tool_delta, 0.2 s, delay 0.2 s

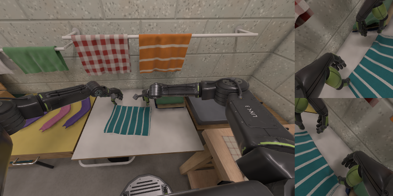R -9 522 481, -1 100 5, -33 -5 94, 37, tips 15 21 124, 21 73 125, 4 73 125, -12 74 121, -27 75 109. L -206 516 482, 1 100 4, -45 4 -89, 37, tips 15 -21 124, 21 -73 126, 4 -73 125, -13 -74 121, -28 -75 110. Base. Head -8 45. Camera 587, 0 71 70, 100 0 0

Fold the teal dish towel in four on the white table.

R501494496500502470502t500500500m500500500r500501500l500501500 L558524490497501530502t500501500i500500500m500499500r500499500l501499499 E499500
